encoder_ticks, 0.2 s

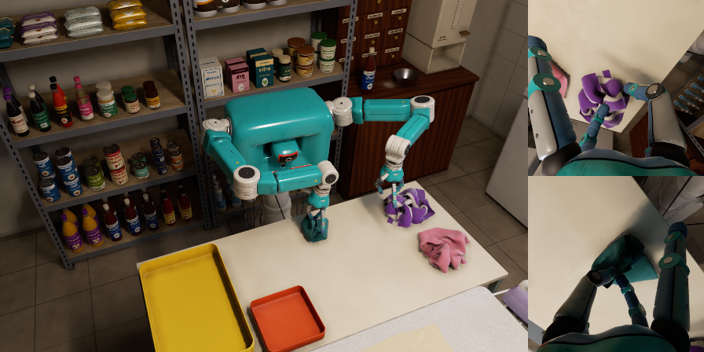R joints 92 12 -74 85 87 -100 -5, 387 29 87, 2 -19 -98, -9 98 -19, 1, tips 0 -5 124, 85 0 118, 0 9 124, -76 0 122. L joints 80 81 -66 116 -79 90 -51, 409 322 163, 0 0 -100, -26 -97 0, 34, tips 0 24 123, 97 0 108, 0 -23 123, -95 0 110. Torso joints 403. Base. Camera 1488 -460 1307, -74 20 -64, 28 96 -2
3089,2185,1203,3018,3037,915,1995,1,0,-5,124,85,0,118,0,9,124,-76,0,122,2956,2964,1294,3369,1150,3071,1466,34,0,24,123,97,0,108,0,-23,123,-95,0,110,403,0,0,2048

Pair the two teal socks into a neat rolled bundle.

3105,2134,1175,2956,3038,910,1986,0,0,15,110,85,0,118,0,-18,105,-75,0,122,2963,2997,1284,3354,1163,3071,1420,34,0,24,123,97,0,108,0,-24,123,-97,0,108,405,0,0,2048
